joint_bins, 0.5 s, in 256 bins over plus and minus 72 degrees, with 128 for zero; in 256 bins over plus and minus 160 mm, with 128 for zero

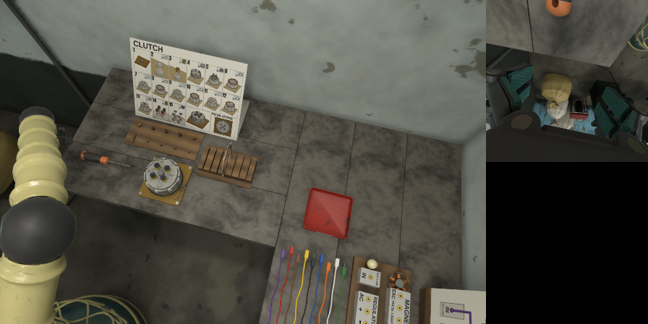R joints 128 1 49 90 -19 -43 -49, 702 246 91, -10 41 -90, -99 -8 8, 112. Torso joints 479. Base. Camera 543 -581 1071, 37 17 -91, 41 -91 0

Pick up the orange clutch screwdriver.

130 128 124 125 104 110 130 255 130 128 128 128
